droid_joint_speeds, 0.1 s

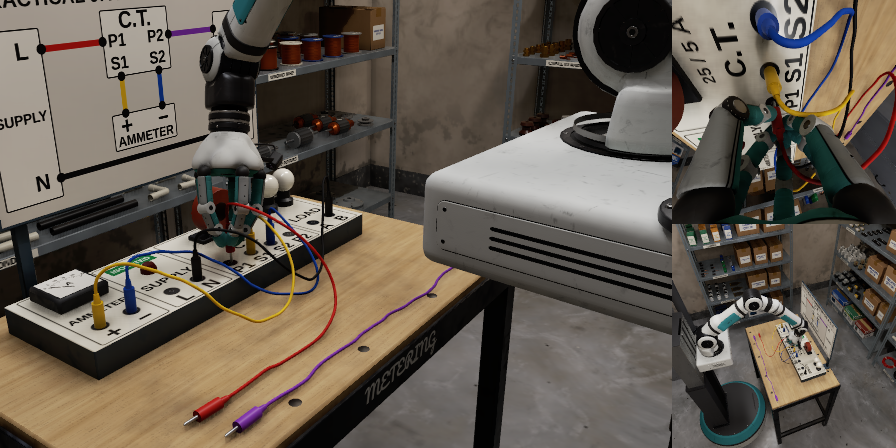R joints 1 50 90 21 56 -143, 591 69 887, -22 30 -93, -57 73 37, 14, tips 0 -28 145, 9 -4 147, 7 7 146, -4 6 147, -7 -5 149. Torso joints 739. Base. Camera -137 677 1267, 61 -71 -36, -76 -65 -1

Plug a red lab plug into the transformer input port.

[-0.01, 0.06, -0.03, 0.01, -0.04, -0.01, 1.00, 0.000, 0.000, 0.000, 0.000, 0.000, 0.000, 0.000, 0.000, 0.000, 0.000, 0.000, 0.000, 0.000, 0.000, 0.000, 0.000, 0.000, 0.000, 0.00]
